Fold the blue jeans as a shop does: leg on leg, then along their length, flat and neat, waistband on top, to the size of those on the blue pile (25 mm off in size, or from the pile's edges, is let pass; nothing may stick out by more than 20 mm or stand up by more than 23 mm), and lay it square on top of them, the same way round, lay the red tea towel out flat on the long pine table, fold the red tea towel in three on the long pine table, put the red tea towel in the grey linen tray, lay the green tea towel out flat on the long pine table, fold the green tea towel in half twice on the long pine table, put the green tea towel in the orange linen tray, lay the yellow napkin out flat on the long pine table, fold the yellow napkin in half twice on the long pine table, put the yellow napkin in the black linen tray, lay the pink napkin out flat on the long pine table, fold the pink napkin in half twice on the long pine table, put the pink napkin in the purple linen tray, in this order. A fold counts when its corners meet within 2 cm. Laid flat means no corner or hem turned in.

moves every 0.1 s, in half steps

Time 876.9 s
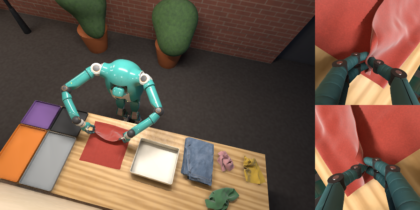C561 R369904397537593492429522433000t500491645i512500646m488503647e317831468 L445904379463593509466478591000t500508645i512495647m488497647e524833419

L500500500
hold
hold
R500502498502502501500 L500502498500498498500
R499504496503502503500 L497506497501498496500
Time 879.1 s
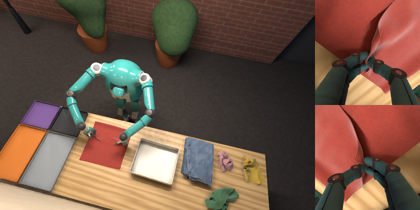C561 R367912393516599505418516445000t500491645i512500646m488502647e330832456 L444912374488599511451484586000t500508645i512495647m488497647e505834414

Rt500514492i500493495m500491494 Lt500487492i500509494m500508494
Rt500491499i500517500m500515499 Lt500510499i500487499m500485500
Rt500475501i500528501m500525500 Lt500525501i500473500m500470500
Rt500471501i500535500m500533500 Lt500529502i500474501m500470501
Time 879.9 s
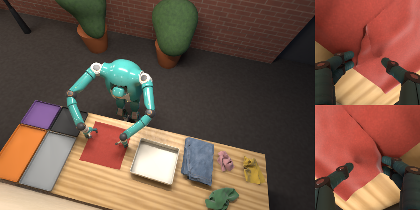C561 R367912393516599505418516445056t500463645i512536647m488536647e331832455 L444912374488599511451484586056t500537646i512465647m488464647e505834414

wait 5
L498500500500498498500
L494498501497496497500
L490496502494492493500
R500498500 L488494501492490492500
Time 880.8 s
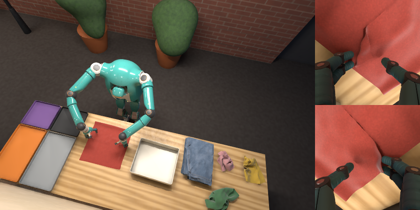C561 R367912393516599505418516445056t500463645i512536647m488536647e331832455 L443912374490599509448487584056t500537646i512465647m488464647e504833414

R498496500 L485494499489488490500
R498494500 L484496500489486488500
R498492499 L483496498489486488500e472482496
R498492499 L483496498489486486500
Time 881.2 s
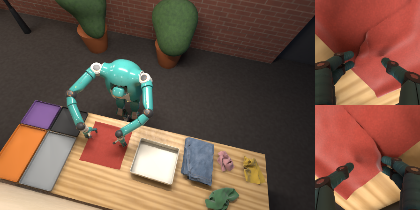C561 R367911393516599505418516445056t500463645i512536647m488536647e330831455 L439911374498600501439498579056t500537646i512465647m488464647e500830413

R498490499 L485494495487486487500
R498492500 L487496497489484488500
R500488498 L487494497489484488500
R499488496 L489496496487486487500
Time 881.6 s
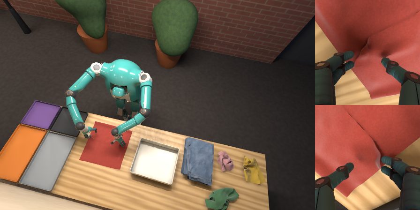C561 R366909392516599505418516445056t500463645i512536647m488536647e330830456 L437909373508599492431511571056t500537646i512465647m488464647e493828413

R500488498 L491498496487486487500
R498488499 L493498496489486488500
R498488499498502500500 L492498494489486488500
R500488498496504501500 L494500493489488490500
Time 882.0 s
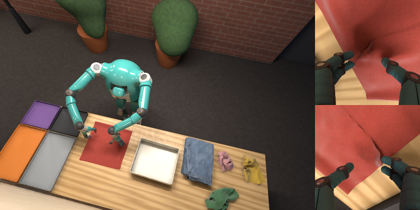C561 R366906392516599505418516445056t500463645i512536647m488536647e329829456 L435909372518597485426524562056t500537646i512465647m488464647e487827413

R500488498493508504500 L496502493
R500486498487514507500 L499502494
R500486498485516508500 L501502494
R499484496485516508500 L498504492
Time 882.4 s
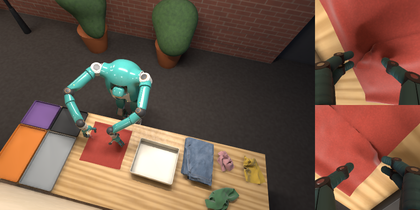C561 R366903391511599495413508452056t500463645i512536647m488536647e326826458 L435909370521596483424527560056t500537646i512465647m488464647e484827413

R499480494485516506500 L498504490
R499478494485516506500 L498504490
R499480494485516508500 L498506492
R497478495485514508500 L500506492
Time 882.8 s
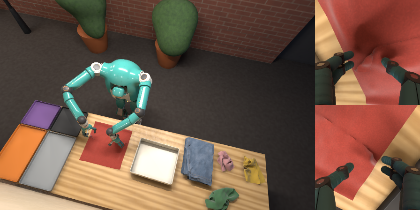C561 R365899390505598483407498463056t500463645i512536647m488536647e324822460 L434910368521596483424527560056t500537646i512465647m488464647e483829414

R499480496487512505500 L500506490
R501484498491512504500e499480502 L498506490
R501488496493510504500 L499504494
R501490496495506503500 L499502496
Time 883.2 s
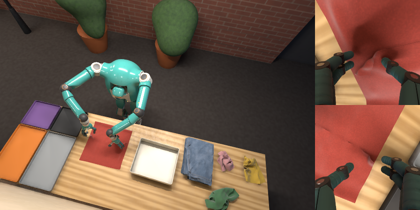C561 R365895389500597475405492471056t500463645i512536647m488536647e323818461 L434911366521596483425527560056t500537646i512465647m488464647e481830414

hold
hold
hold
hold
R500500500 L504498499
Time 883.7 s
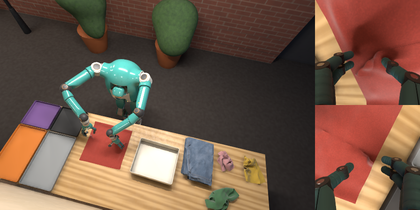C561 R365895388499597474404491472056t500463645i512536647m488536647e323817461 L434912366521596483425527560056t500537646i512465647m488464647e481830414

L508498498
L514500499
L520502499
L526504498
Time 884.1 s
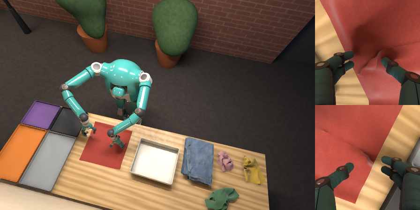C561 R365895388499597474404491472056t500463645i512536647m488536647e323817461 L437912366521596483425527560056t500537646i512465647m488464647e484829413

L530504495
L530504495
L530502495
L530500495
